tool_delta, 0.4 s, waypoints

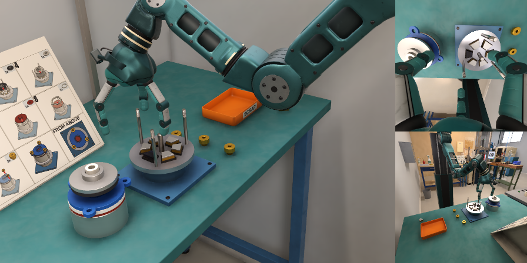R -149 463 847, -1 100 0, 91 1 41, 116, tips 0 -66 153, 57 33 153, -57 33 152. Base. Camera 1494, -3 51 86, 100 6 0

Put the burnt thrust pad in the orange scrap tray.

R528550491500500503501t500500500i499500500m500500500 B500500500
